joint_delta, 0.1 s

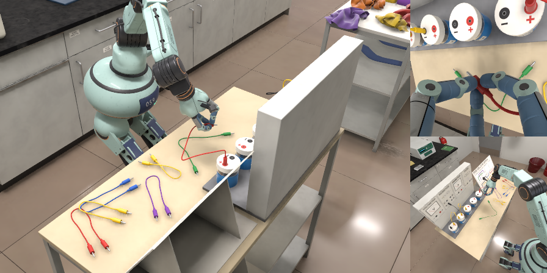R joints 45 37 68 39 77 78, 496 -318 183, 30 41 -86, -62 -60 -50, 8, tips 0 -11 143, 12 4 144, -12 4 144. Torso joints 205. Base. Camera 1004 -1303 984, -37 70 -61, 88 48 2

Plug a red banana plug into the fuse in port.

R503474524506455556492t500500499i493499497m506499497 B500500500
